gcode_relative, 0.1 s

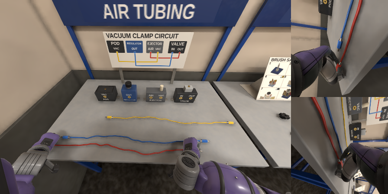R 290 -252 3, 1 -71 -71, 100 1 0, 1, tips 19 35 106, 18 58 107, 6 44 66, -10 41 58. L 290 516 4, 1 70 -71, -100 1 0, 1, tips 19 -35 106, 18 -58 107, 7 -44 66, -10 -41 58. Base. Head 2 45. Camera 130 3 542, 70 2 -71, 3 -100 0

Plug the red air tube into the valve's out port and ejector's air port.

T1 G91 G1 X4.3 Y0.1 Z5.1 A-0.5 B0.0 C1.0 S0.0
T1 M100 (thumb) -1.0 -3.3 2.9
T1 M100 (index) -1.1 1.9 3.0
T1 M100 (middle) 0.0 0.0 -1.5
T2 G91 G1 X7.8 Y-1.8 Z7.1 A0.0 B0.0 C-1.9 S0.0
T2 M100 (thumb) -0.7 4.0 3.2
T2 M100 (index) -1.0 -2.8 3.2
T2 M100 (middle) 0.0 0.0 -1.5
T2 M100 (ring) 0.0 -0.3 -1.2
